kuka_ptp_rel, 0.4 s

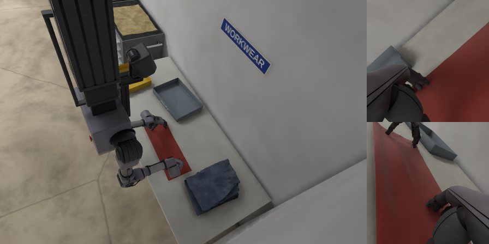R joints -9 -2 92 28 -57 -53, 386 -178 814, 1 2 -100, 74 67 2, 96, tips 16 -13 122, 26 105 125, 5 106 125, -16 106 122, -40 103 103. L joints -6 -10 84 -3 -40 -11, 437 187 814, 2 0 -100, -99 14 -2, 96, tips 15 13 123, 26 -104 125, 5 -106 125, -16 -107 122, -40 -102 103. Torso joints 627. Base. Camera -109 -696 2415, 39 43 -81, 86 -48 16

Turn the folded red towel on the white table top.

R: PTP_REL {A1 -0.13, A2 -0.08, A3 0.35, A4 -0.14, A5 -0.21, A6 0.12}
L: PTP_REL {A1 -0.21, A2 -0.08, A3 0.75, A4 -0.02, A5 -0.55, A6 -0.08}
